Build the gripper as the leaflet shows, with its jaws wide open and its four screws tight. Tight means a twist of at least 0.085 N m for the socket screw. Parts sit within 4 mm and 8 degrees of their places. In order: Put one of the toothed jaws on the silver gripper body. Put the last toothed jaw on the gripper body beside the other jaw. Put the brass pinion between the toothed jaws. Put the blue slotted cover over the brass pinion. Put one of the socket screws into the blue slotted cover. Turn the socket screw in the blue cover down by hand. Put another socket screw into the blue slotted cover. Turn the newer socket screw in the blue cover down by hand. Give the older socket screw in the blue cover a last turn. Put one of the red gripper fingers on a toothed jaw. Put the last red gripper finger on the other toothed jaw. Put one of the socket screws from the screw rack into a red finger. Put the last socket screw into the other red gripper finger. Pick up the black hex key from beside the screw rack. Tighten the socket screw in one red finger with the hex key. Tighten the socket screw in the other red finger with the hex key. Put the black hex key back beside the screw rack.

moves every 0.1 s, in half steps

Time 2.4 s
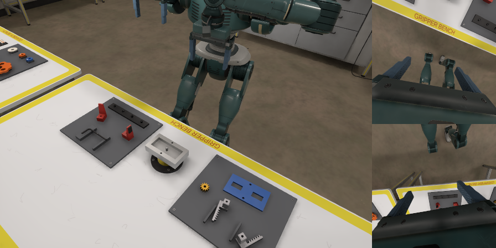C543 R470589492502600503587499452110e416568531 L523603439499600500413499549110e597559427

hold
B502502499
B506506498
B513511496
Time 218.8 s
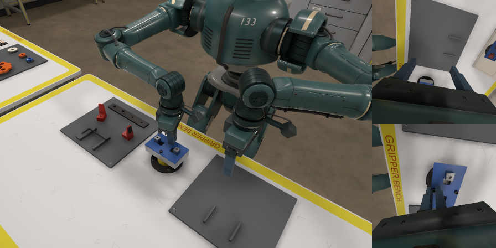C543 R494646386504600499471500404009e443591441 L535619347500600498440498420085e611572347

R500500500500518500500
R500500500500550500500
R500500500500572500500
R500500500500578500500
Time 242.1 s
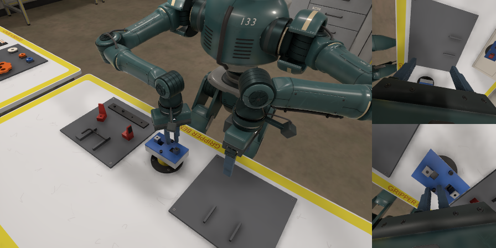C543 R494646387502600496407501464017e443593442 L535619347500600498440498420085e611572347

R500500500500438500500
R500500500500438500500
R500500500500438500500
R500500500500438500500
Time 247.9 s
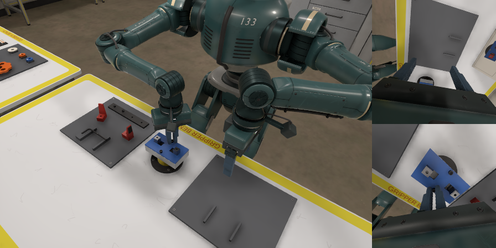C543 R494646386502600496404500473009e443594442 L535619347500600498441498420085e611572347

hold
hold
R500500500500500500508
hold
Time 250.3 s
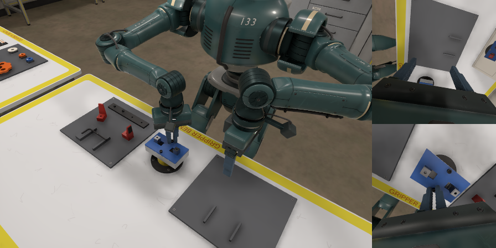C543 R494646387500600496402499478009e443594442 L535619347500600498440498420085e611572347

R502500500
hold
hold
R500500500
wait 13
R500500500500506500500
R500500500502518500500
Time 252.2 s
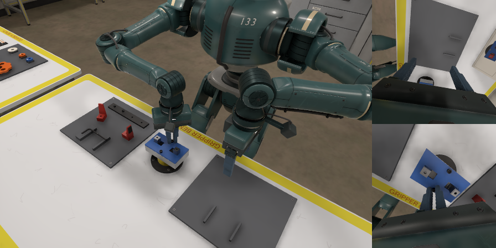C543 R494646387500600496402499479009e443594442 L535619347500600498440498420085e611572347

R500500500502528500500
R500500500500532500500
R500500500500532500500
R500500500500530500500
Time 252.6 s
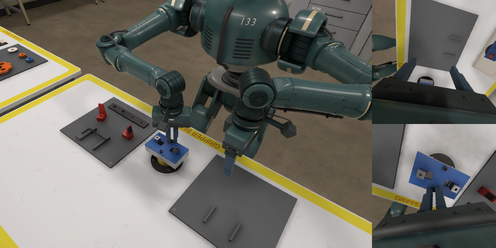C543 R494646387500600497400500501009e443595442 L535619347500600498440498420085e611572347

R500500500500530500500
R500500500500532500500
R500500500500532500500
R500500500500530500500
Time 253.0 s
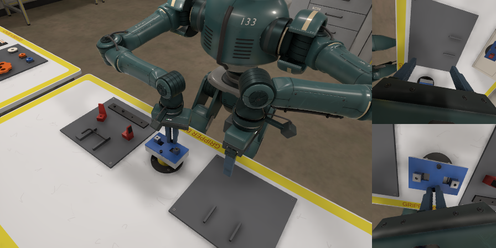C543 R494646387499600497403500525009e444595442 L535619347500600498441498420085e611572347

R500500500500530500500
R500500500500530500500
R500500500500532500500
R500500500500532500500
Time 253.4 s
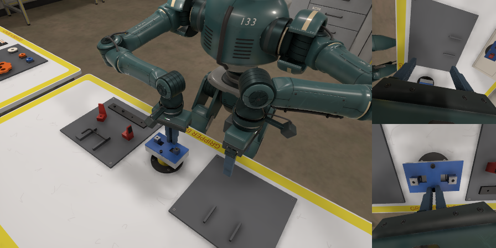C543 R494646387498600497411500546009e444596442 L535619347500600498440498420085e611572347

R500500500500530500500
R500500500500530500500
R500500500500530500500
R500500500500530500500
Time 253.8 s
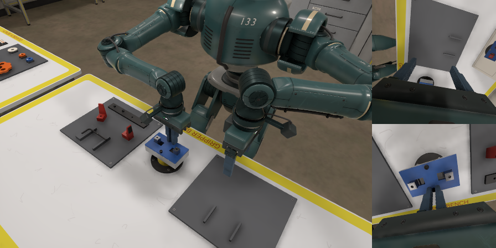C543 R494646387498600498424500565009e444597442 L535619347500600498440498420085e611572347

R500500500500524500500
hold
hold
hold
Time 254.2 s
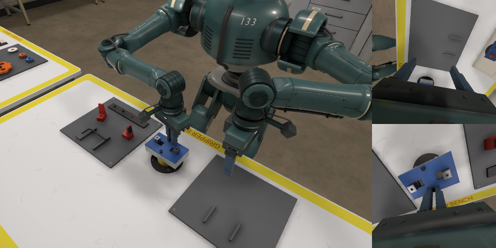C543 R494646387497600498432500573009e444598442 L535619347500600498441498420085e611572347

R500500500500514500500
R500500500500538500500
R500500500500556500500
R500500500500562500500
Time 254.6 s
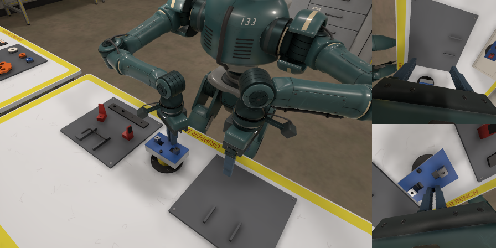C543 R494646387497600499452500588009e444599442 L535619347500600498440498420085e611572347

R500500500502562500500
R500500500502562500500
R500500500500562500500
R500500500500562500500
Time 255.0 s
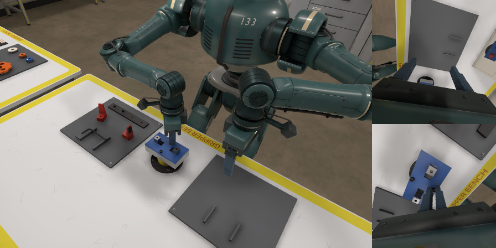C543 R494646386497600501490499600009e445601443 L535619347500600498440498420085e611572347

R500500500500562500500
R500500500500548500500
R500500500500522500500
hold
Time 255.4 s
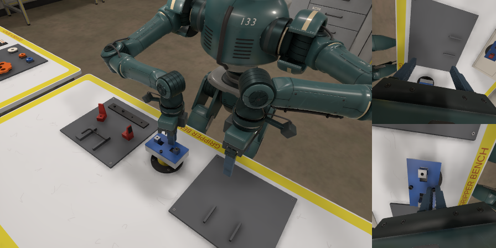C543 R494646386497600501529499596009e446603443 L535619347500600498440498420085e611572347

hold
R500500500500500500507
hold
hold
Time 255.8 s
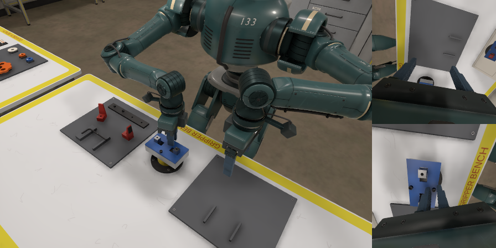C543 R494646386497600502529499596016e446603443 L535619347500600498440498420085e611572347

hold
hold
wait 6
R500500500500486500500
R500500500500462500500
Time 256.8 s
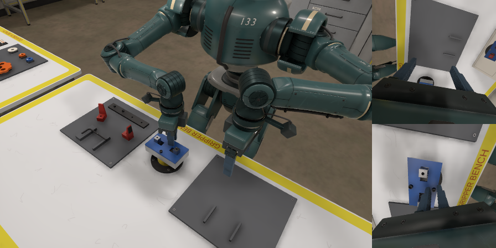C543 R494646386497600501522499598016e445602443 L535619347500600498440498420085e611572347

R500500500500444500500
R500500500500438500500
R498500500500438500500
R498500500500438500500
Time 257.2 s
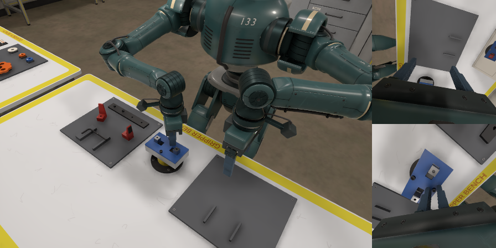C543 R494646386497600500482499598016e445600442 L535619347500600498441498420085e611572347

R500500500500438500500
R500500500500438500500
R500500500500438500500
R500500500500438500500
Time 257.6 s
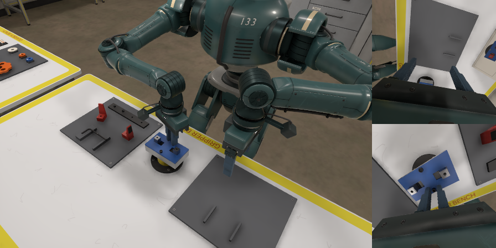C543 R494646387497600498435499576016e444598442 L535619347500600498440498420085e611572347

R500500500500438498500
R500500498500438498500
R500500500498440500500
R500500500498438500500
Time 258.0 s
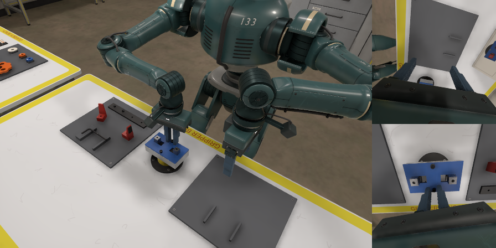C543 R494646387499600497408500539016e444596442 L535620347500600498440498420085e611572347

R500500500500438500500
R500500500500438500500
R500500500500438500500
R498500500500438500500
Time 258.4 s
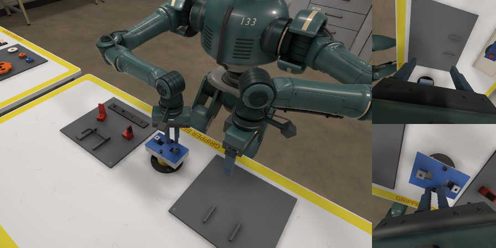C543 R494646387500600497400500493016e443595442 L535619347500600498440498420085e611572347

R498500500500438500500
R500500502500438500500
R502500502500438500500
R502500500500440500500
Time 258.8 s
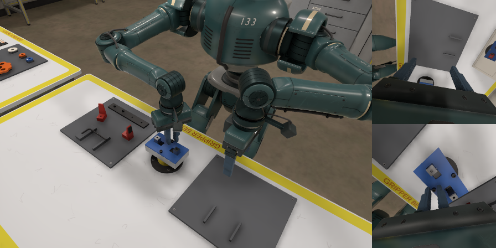C543 R494646387502600497414500449016e443593442 L535619347500600498440498420085e611572347

R500500498500438500500
R498500498500438500500
R500500500500438500500
R500500500500438500500
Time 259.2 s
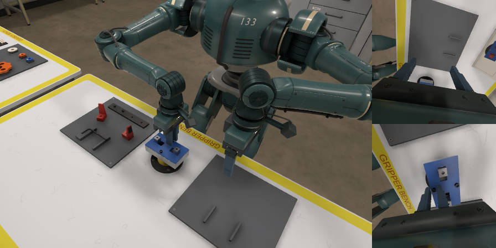C543 R494646387503600498446500416016e443591441 L535619347500600498440498420085e611572347

R500500500500438500500
R500500500500452498500
R502500500500476498500
R500500500500494500500
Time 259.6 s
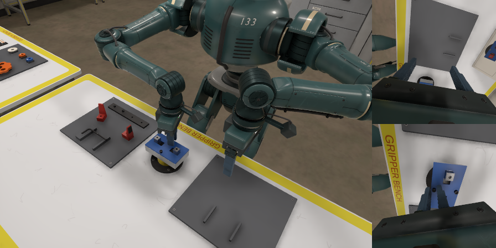C543 R494646386504600499471500404016e443591441 L535619347500600498440498420085e611572347

hold
R500500500
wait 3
R500500502500500500496
hold
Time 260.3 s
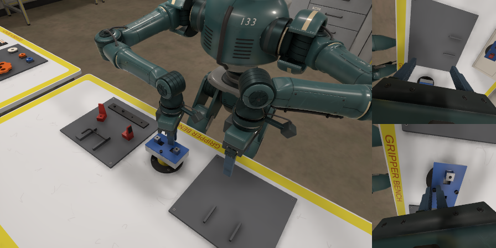C543 R494646387504600499471500404012e443591441 L535619347500600498440498420085e611572347

R500500500500500500497
hold
R500500502500500500497
hold
R500500500
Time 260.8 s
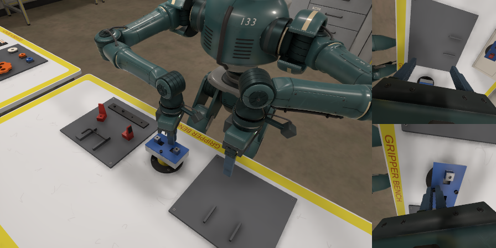C543 R494646386504600499471500404009e443591441 L535619347500600498440498420085e611572347

hold
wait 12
R500500500500518500500
R500500500500550500500
R500500500500572500500
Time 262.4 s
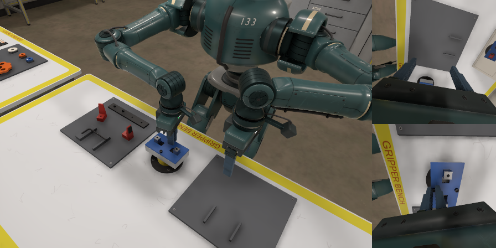C543 R494646386503600498455500411009e443591441 L535619347500600498440498420085e611572347

R500500500500580500500
R500500500500580500500
R500500500500580500500
R500500500500580500500
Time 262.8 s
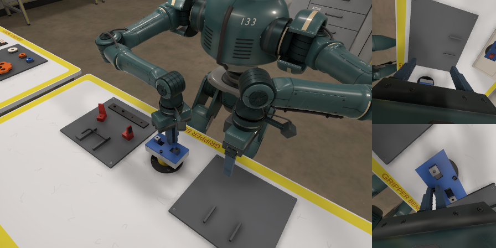C543 R494646386502600497413500451009e443593442 L535619347500600498440498420085e611572347

R500500500500580500500
R500500500500578500500
R500500500500580500500
R500500500502582500500
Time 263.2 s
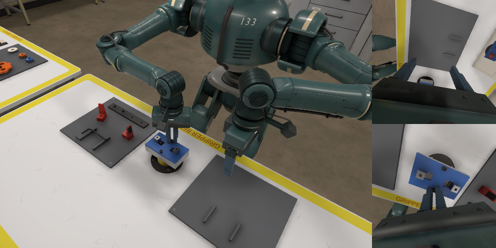C543 R494646386499600496400500508009e443595442 L535619347500600498440498420085e611572347

R500500500502580500500
R500500500500568500500
R500500500500548500500
R500500500500532500500
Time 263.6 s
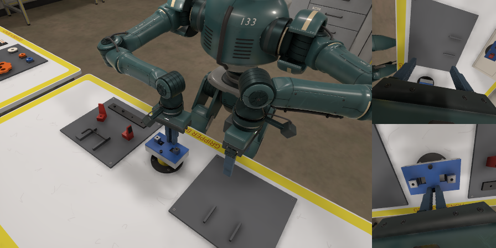C543 R494646386498600497416500554009e444597442 L535619347500600498440498420085e611572347

R500500500500526500500
R500500500500526500500
R500500500500526500500
R500500500500526500500
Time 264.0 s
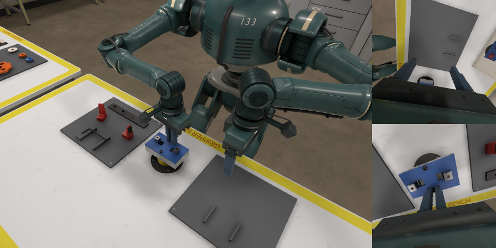C543 R494646386497600498429499570009e444598442 L535619347500600498441498420085e611572347

R500500500500526500500
R500500500500526500500
R500500500500538500500
R500500500500560500500
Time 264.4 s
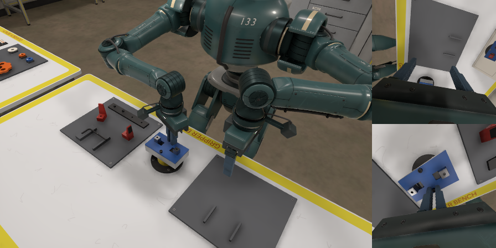C543 R494646386497600499446500584009e444599442 L535619347500600498440498420085e611572347

R500500500500576500500
R500500500500568500500
R500500500500548498500
R500500500500532498500
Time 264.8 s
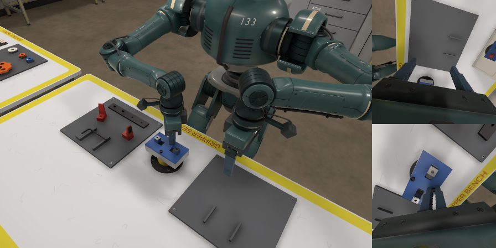C543 R494646386497600500490500600009e445601443 L535619347500600498440498420085e611572347

R500500500500528500500
R500500500500498500500
hold
hold
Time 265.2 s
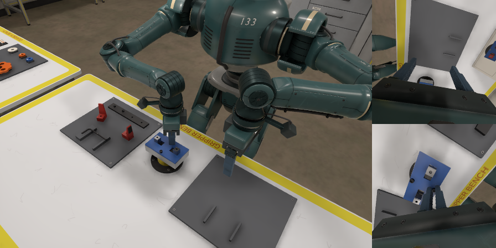C543 R494646386497600500495500600009e445601443 L535619347500600498440498420085e611572347

R500500500500500500500
hold
R500500500500500500508
hold
hold
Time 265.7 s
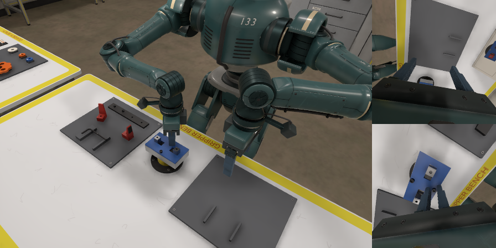C543 R494646386497600500495500600016e445601443 L535619347500600498440498420085e611572347

hold
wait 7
R500500500500492500500
R500500500500470500500
R500500500500448500500
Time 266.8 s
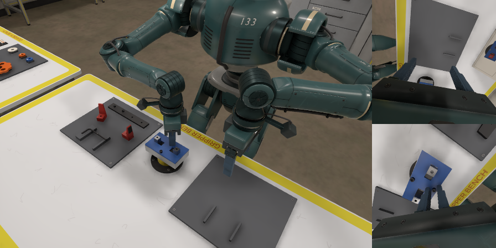C543 R494646386497600500485500599017e445601443 L535619347500600498440498420085e611572347

R500500500500438500500
R500500500500438500500
R500500500500440500500
R500500500500438500500
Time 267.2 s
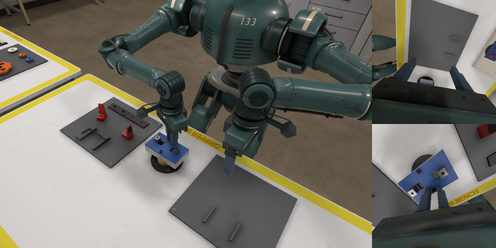C543 R494646386497600499443500582017e444598442 L535619347500600498440498420085e611572347

R500500500500436500500
R500500500500438500500
R500500500500446500500
R500500500500468500500
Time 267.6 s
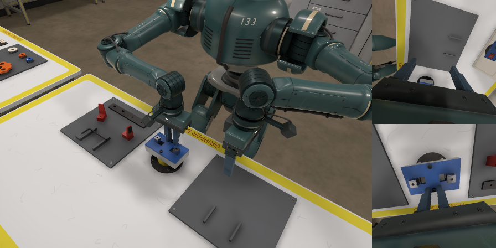C543 R494646387498600498413499549017e444597442 L535619347500600498440498420085e611572347

hold
hold
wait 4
R498500500500500500496
hold
